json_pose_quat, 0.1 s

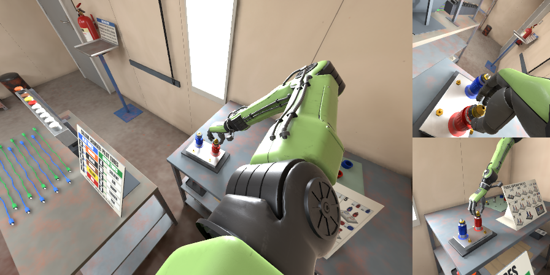R 377 -503 986, 0 -2 -100, 100 3 0, 32, tips 14 23 124, 23 70 125, 6 70 125, -10 40 66. Base. Head -52 50. Camera 98 -61 1630, 39 -51 -77, -79 -61 0
{"arm": {"position": [0.377, -0.503, 0.986], "rotation": [0.008, 0.695, 0.719, -0.007], "gripper": 0.032, "thumb": [0.014, 0.023, 0.124], "index": [0.023, 0.070, 0.125], "middle": [0.006, 0.070, 0.125], "ring": [-0.010, 0.040, 0.066]}, "base": [0.000, 0.000, 0.000], "head": [-0.909, 0.873]}

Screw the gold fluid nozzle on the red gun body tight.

{"arm": {"rotation": [0.033, 0.646, 0.763, -0.019], "thumb": [0.015, 0.023, 0.124], "index": [0.023, 0.071, 0.125]}}
